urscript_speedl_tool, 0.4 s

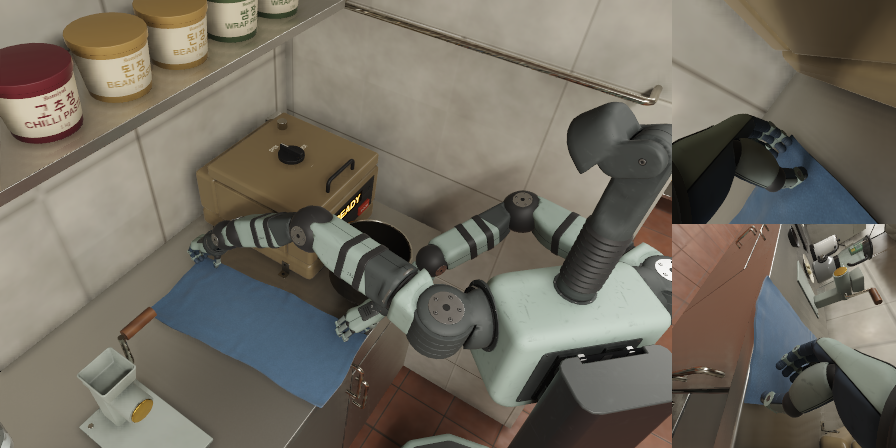R 93 1057 698, -16 96 21, -90 -6 -43, 32, tips 13 17 104, 18 62 105, 3 62 105, -10 62 102. L -285 1065 918, -2 100 2, 80 3 -60, 32, tips 13 -17 105, 18 -62 105, 4 -62 106, -11 -63 102. Camera 1086, 3 71 71, 100 -5 0

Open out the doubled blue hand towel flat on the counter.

speedl(in_tool([0.005, -0.002, 0.019, 0.00, 0.00, 0.00]), a=5) # right
rq_move(153) # right
set_thumb([0.000, 0.000, 0.000]) # right
set_index([0.000, 0.000, 0.000]) # right
set_middle([0.000, 0.000, 0.000]) # right
set_ring([0.000, 0.000, 0.000]) # right
speedl(in_tool([0.001, 0.001, 0.023, 0.00, 0.00, 0.00]), a=5) # left
rq_move(154) # left
set_thumb([0.000, 0.000, 0.000]) # left
set_index([0.000, 0.000, 0.000]) # left
set_middle([0.000, 0.000, 0.000]) # left
set_ring([0.000, 0.000, 0.000]) # left
